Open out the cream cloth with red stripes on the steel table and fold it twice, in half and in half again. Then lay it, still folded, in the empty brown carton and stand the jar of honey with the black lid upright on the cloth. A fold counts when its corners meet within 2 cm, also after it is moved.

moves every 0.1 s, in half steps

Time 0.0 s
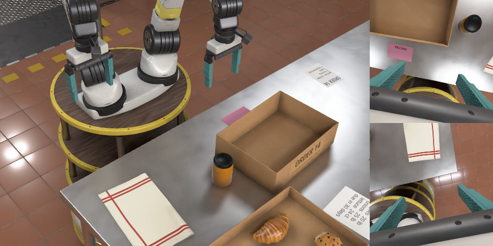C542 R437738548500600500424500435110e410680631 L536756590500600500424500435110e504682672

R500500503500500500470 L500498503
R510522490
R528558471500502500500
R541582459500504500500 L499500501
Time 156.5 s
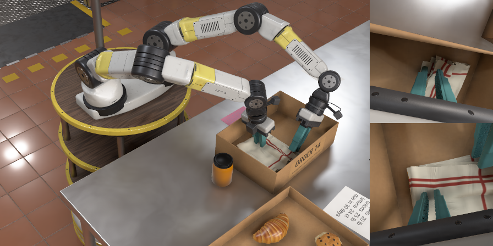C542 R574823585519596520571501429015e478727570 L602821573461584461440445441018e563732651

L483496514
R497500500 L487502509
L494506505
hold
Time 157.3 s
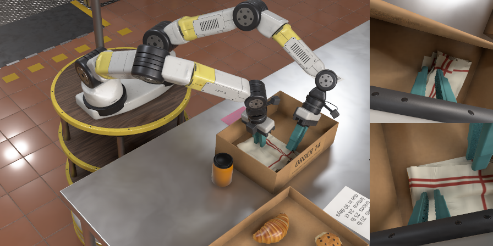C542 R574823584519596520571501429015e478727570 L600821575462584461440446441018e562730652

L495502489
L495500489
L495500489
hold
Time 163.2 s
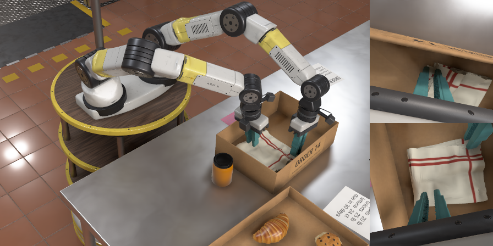C542 R566814575514598515571501429015e471721569 L604824572489599489430485430012e551726637

hold
hold
L497502503499500501495
L497502503497500503500
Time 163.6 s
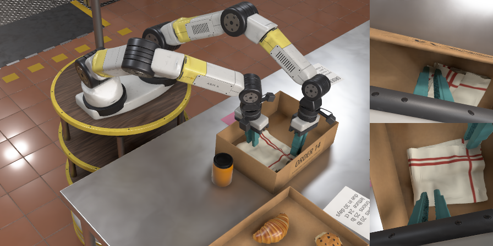C542 R566814575514598515571501429015e471721569 L604824572488598488430483430012e551726637

L499502501497500503500
L499502501497500503500
L496500501499500501504
hold
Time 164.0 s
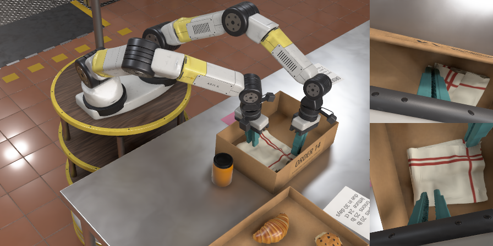C542 R566814575514598515571501429015e471721569 L604824572486598485431480431005e552726638

hold
hold
hold
hold
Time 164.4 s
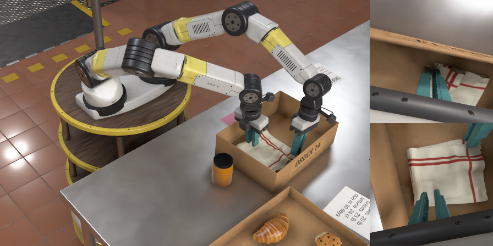C542 R566814575514598515571501429015e471721569 L604824572486598486431480431007e552726638

L499492501499500501529
L499484501
L496478501500500500500
L493472498
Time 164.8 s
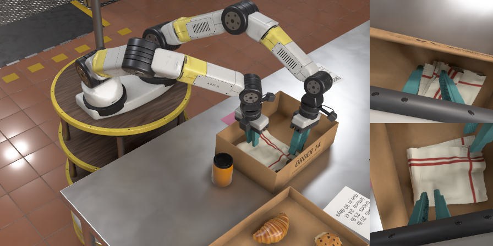C542 R566814575514598515571501429015e471721569 L604821572486598485431479431036e552725639

L496478498
L499488501
L499494501
hold
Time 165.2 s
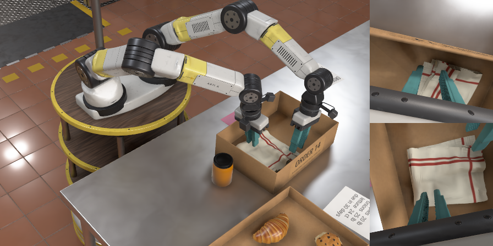C542 R566814575514598515571501429015e471721569 L604818572486598485431479431036e551724639

hold
hold
R492494500506500495500 L499500496503488494484
R486490497512500489500 L500500492503474489500
R482488492513500488500 L499500487503470486500
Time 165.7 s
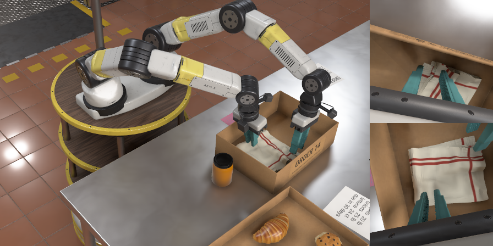C542 R564813575518596519570501429015e467721567 L604818571491599486437483424036e549722638

R482486495512500486500 L502500487503470486500
R483486497513500485500 L502500487503470486500
R483488494515500486500 L502500490503470486500
R483488494513500488500 L502500490503468486500
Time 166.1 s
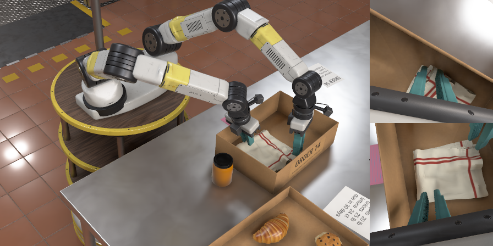C542 R561811573528592528571501429015e458722561 L605819568504599488454491411020e542719634

R485488495512500489500 L502502490505470487500
R490490498509500492500 L500500494503482492500
hold
hold
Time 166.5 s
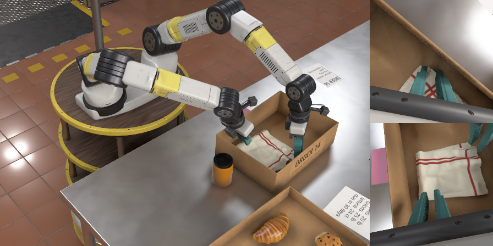C542 R559809573533588534571501429015e452723558 L605819567511599491467495406020e538718630

hold
L499506501
L500514503
L503514506
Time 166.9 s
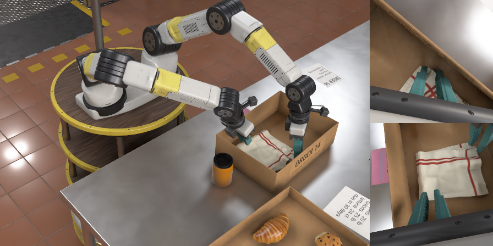C542 R559809573533588534571501429015e452723558 L605821567511599491467495406020e539719630

L507510507497500500500
L507504507
L508500506497500500500
L510500505
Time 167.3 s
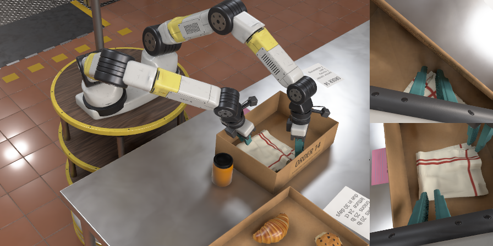C542 R559809573533588534571501429015e453723558 L607823568511599489467493406020e540719631

L508500506499500501500
L507500504
L508500506
hold
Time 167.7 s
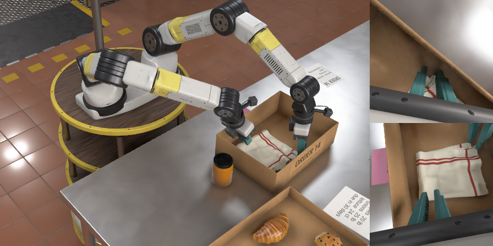C542 R559809573533588534571501429015e453723558 L609823568511599489467493406020e542721631

hold
hold
L497496500499500499497
hold
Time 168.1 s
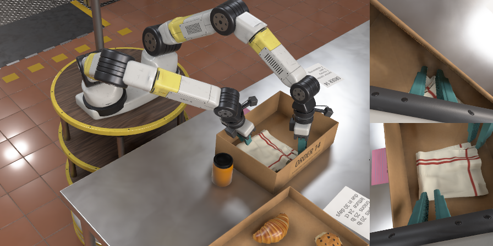C542 R559809573533588534571501429015e453723558 L610823568511599488467492406020e542720631

L497498500499500501500
hold
L499500501
L499500501
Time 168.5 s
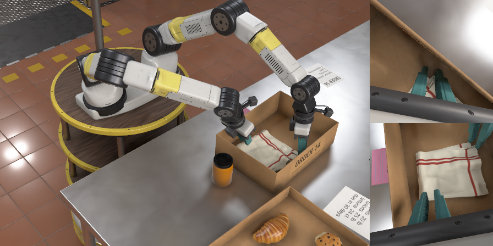C542 R559809573533588534571501429015e453723558 L610823568510599488467492406017e542721632

L499502501
L499504501
hold
hold
L499500501497500500491
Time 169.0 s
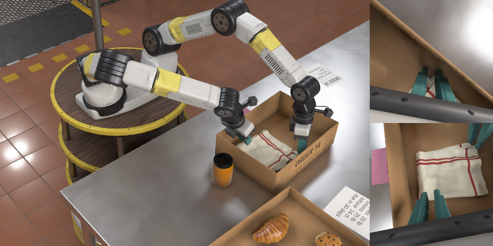C542 R559809573533588534571501429015e453723558 L610824568510599488467492406017e542721631

L499500501497500500491
L499500501496500501491
L499500501496500501494
L497500503497500500505
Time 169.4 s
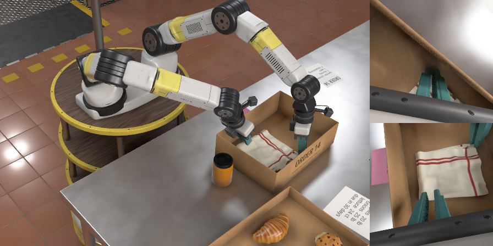C542 R559809573533588534571501429015e453723558 L610824568510598485467489406006e543720633

hold
hold
hold
hold
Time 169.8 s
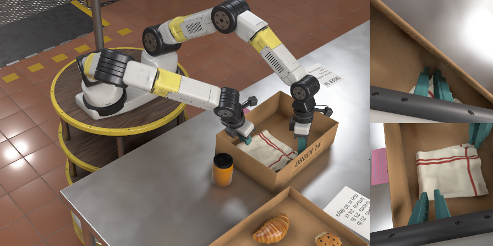C542 R559809573533588534571501429015e453723558 L609823568510598485467489406011e543720633

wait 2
L499500501499500501496
hold
L500500503496500501496
hold
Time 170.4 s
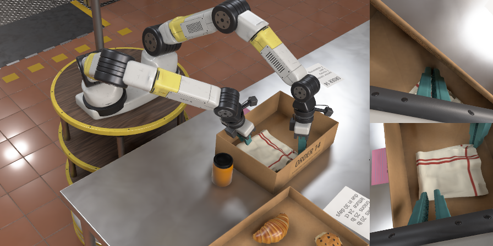C542 R559809573533588534571501429015e453723558 L609824568509598483467487406005e543720634

L499500501497500500504
hold
L497500503499500501497
hold
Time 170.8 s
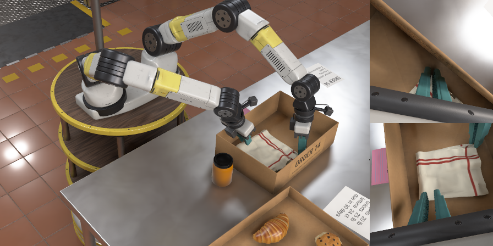C542 R559809573533588534571501429015e453723558 L610823568509598482468485407007e544719635

hold
hold
L499500501500500500507
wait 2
L499496501
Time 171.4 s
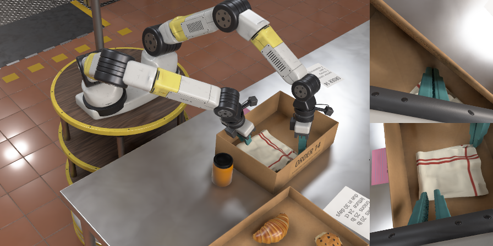C542 R559809573533588534571501429015e453723558 L610823568508598482468485407002e544720635

L499492501
L499492501
hold
hold
